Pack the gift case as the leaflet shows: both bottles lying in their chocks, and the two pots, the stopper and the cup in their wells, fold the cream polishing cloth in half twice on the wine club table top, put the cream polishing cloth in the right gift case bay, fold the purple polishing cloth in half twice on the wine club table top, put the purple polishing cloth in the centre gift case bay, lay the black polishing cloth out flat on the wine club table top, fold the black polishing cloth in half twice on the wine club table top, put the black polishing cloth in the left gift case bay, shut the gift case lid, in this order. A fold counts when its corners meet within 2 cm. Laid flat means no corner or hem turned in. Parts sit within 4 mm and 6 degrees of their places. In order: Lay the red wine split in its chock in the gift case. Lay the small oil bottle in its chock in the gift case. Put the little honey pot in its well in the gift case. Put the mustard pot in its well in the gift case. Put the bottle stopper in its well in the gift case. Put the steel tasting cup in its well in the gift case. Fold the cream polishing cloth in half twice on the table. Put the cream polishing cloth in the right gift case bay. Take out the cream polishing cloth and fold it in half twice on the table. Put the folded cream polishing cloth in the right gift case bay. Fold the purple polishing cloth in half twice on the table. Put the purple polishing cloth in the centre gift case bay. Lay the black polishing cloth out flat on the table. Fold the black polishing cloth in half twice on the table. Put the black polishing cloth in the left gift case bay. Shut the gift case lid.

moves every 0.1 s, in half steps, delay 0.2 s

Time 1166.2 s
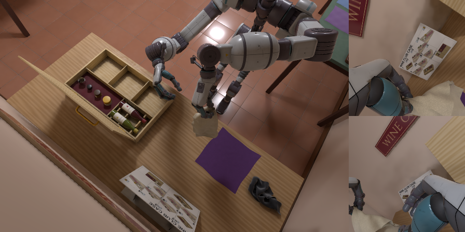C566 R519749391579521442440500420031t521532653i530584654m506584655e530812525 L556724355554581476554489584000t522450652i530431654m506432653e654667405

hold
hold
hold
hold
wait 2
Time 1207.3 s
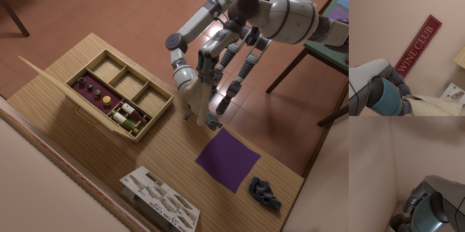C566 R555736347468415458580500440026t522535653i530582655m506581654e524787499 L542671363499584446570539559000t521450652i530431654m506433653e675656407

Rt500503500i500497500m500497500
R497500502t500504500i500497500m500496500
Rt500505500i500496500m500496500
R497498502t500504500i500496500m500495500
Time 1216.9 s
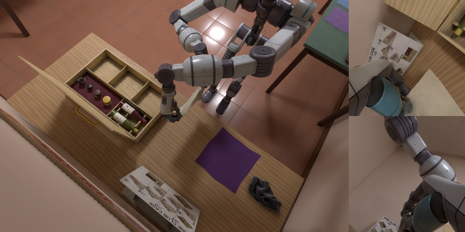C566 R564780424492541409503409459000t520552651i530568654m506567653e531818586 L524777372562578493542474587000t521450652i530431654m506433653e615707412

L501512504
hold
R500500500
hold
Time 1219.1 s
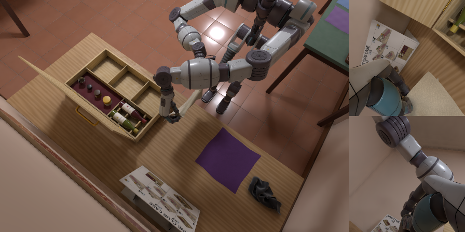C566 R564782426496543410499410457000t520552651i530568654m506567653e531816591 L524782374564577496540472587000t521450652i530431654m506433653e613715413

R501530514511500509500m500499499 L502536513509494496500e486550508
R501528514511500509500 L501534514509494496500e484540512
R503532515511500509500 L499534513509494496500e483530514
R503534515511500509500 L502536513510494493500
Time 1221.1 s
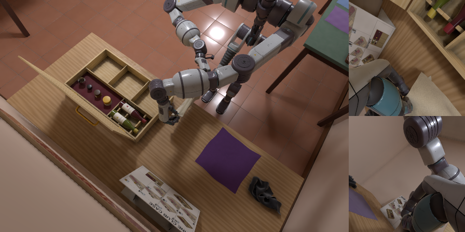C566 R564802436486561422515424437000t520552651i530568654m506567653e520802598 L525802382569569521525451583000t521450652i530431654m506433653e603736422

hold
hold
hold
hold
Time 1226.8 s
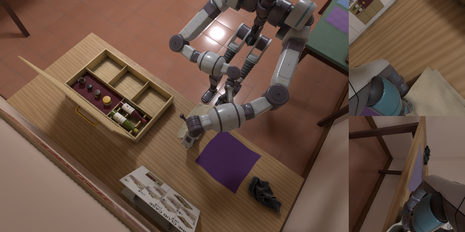C566 R595835413428561465548507413000t520553651i530568654m506567653e532813523 L555835360543581540543443570000t521450652i530431654m506433653e651753391

hold
R501502502
L500500500
hold
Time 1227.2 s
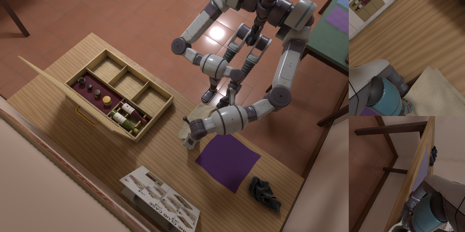C566 R597837411425557468548514413000t520553651i530568654m506567653e535814519 L557837359540582542545443569000t521450652i530431654m506433653e654755390

Rt502505498
hold
hold
Rm500499500
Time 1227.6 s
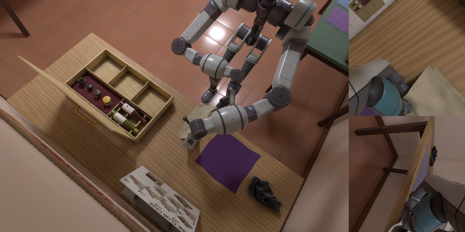C566 R597837411425558468548513413000t520553651i530568654m506567653e535814519 L557837359540582542545443569000t521450652i530431654m506433653e654755390

hold
R500500497t502504499i499495498 L500498500t501493498i499506498
R501500494t502499501i499499500m500501501 L499496498t500499499i500503499m500499500
R501500492t501491502i500505500m500507501 L498494497t500506501i500496500m500494501
R503502490t501493502i500502500m500504501 L496492498t500504501i500499500m500497501
R501500492496500495500t501490502i500506501m500506501 L498492497t500508501i500494500m500495501
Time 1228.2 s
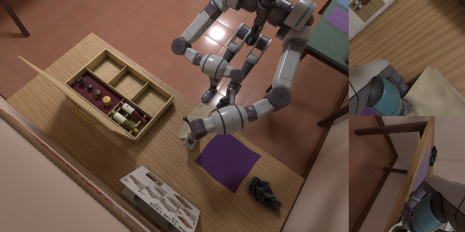C566 R597837411425558468548513413000t520552651i530568654m506567653e535814519 L556836359540582542545443569000t521450652i530431654m506433653e654755390

R500498493493500490500t500496501i500502501m500501501 L498492494t500503501i500498501m500499501
R495496496488500484500t500495500i500505500m500504500 L498492494t500505500i500495500m500496500
R492496499485500479500t500501500i500500499m500499500e484504536 L496490495t500501500i500499500m500499500
R490496500484500477500t500498500i500503500m500503500e480504544 L498490497t500504500i500497500m500496500
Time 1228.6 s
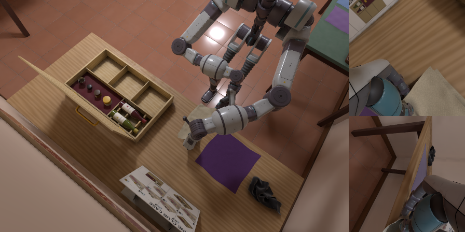C566 R597837409427559467548510413010t521543654i530573655m506573655e536814519 L556835358540582542545443569009t521457653i530427654m506427654e653754390

R492496499481500477500t500499500i500501500m500501500e484506546 L498492497t500501500i500499500m500499500
R492498499481500477500t500496500i500504501m500505500e486506549 L498492497t500504500i500496500m500496500
R490496500481500477500t500499500i500500501m500500499 L498494494t501500500i500499500m500499500
R491496501482500476500t500497500i500503500m500503500 L498492494t500504500i500496500m500496500
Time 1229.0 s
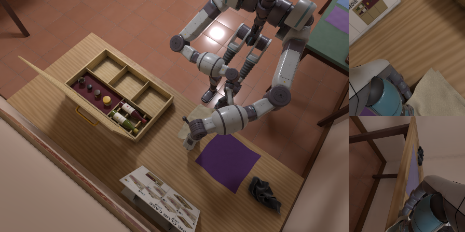C566 R596836408436566460548493412014t521541653i530575654m506575655e532816527 L555833357540582542545443569015t521460653i530424655m506424654e653753390

R490498503481500477500t501500500i500499500m500499500 L499492496t500501500i500499500m500499500
R490498503481500477500t500496500i500503500m500503501 L498492497t500504500i500496500m500496500
R488498504479502478500t500494500i500506500m500506500 L499492496498500501500t500505500i500496500m500495500
R486498505478504479500e505516555 L500490497496500505500i500496500
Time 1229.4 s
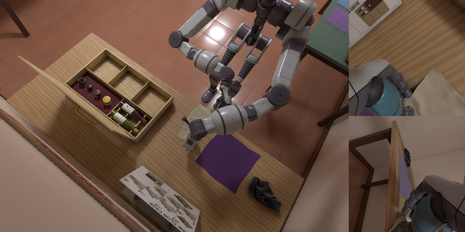C566 R595836408448570451544474414019t521539653i530577655m506578654e531817537 L555831356540582542545443569021t521462653i530421654m506421654e652752390

R485500506478506479500e509518557 L502488496496500508500
R486500508478506479500e518522559 L502488496496500508500
R486500508478508479500e526526560 L500488497496500508500
R484502509478508479500e530528559 L502488499495500506500
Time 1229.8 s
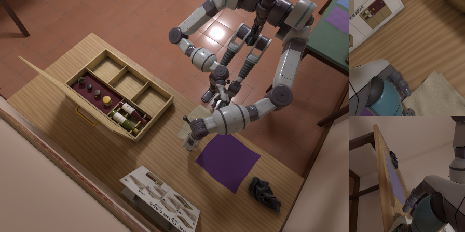C566 R592835409458570443536455418030t521533653i530583655m506583654e531820549 L555829355538584540547446570030t521467653i530417654m506417654e654752389

R483500507475508479500e534528557 L500488497495500506500
R485500506475508479500e541530557 L502490496497500507500
R485500506478508479500 L503488493497502507500
R486500505478508479500 L501488494496502508500
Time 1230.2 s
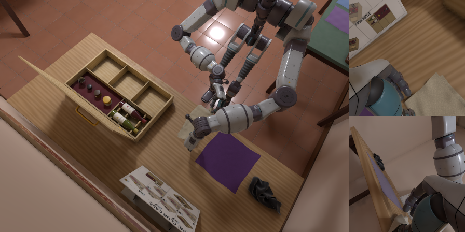C566 R590835410465566434524438425030t521533653i530583655m506584654e537826560 L555827354534587537549451572030t521467653i530417654m506416654e659751387

R486502505476508480500 L499490498496500508500
R485502506475508479500 L500490497496500508500
R485502506476508478500e566532541 L502488496496500508500
R487502507478508479500e568530537 L502488496495500506500
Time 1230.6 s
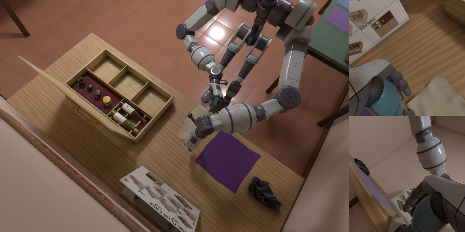C566 R587834411471560425509424435030t521533653i530583655m506584654e547832571 L555825353529589534552455572030t521467653i530417654m506416654e663750386

R487502507478508479500e569530531 L503488498495500506500
R486502508480508482500e561524527 L506484495494502509500e530490491
R486502508485508489500 L512484496494502512500e542492490
R492500506491508494500 L509484499495502511500e534494493
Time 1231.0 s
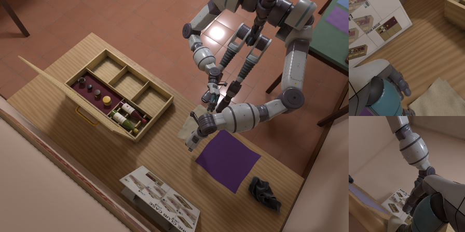C566 R584834412476552418494415448030t521533653i530583655m506584654e560838579 L555822353525592531555461574030t521467653i530417654m506416654e667749385

L504496499
hold
hold
R499500498 L500500500
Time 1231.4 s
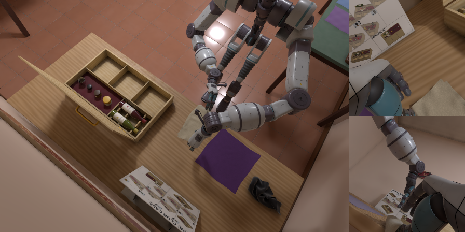C566 R583834413476547415486412455030t521533653i530583655m506584654e566840581 L556820352519594527558467574030t521467653i530417654m506416654e673748383

hold
hold
R502498499 L503500500
hold
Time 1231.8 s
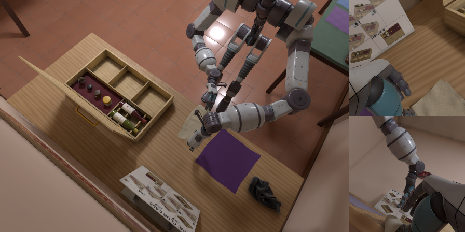C566 R582834413475547415486412455030t521533653i530583655m506584654e566840581 L556820352519594527558467574030t521467653i530417654m506416654e673748383

L500500500
hold
hold
R503498498i500499500m500499500
R506498495
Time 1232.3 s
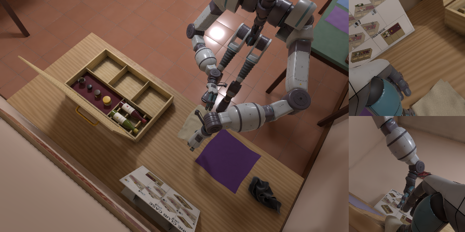C566 R582834413475547415486412455030t521533653i530583655m506584654e566840581 L556820352519594527558467574030t521467653i530417654m506416654e673748383

R510498493
R513498491t500501500
R515496489
R516496491
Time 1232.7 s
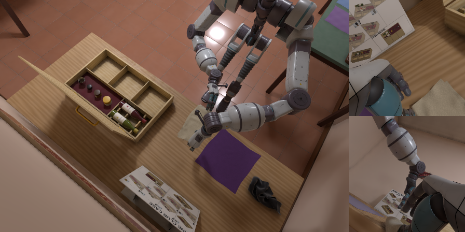C566 R584834412475547415486412455030t521533653i530583655m506583654e567840580 L556820352519594527558467574030t521467653i530417654m506416654e673748383

R517498490
R517500490
R519500492
R518502494
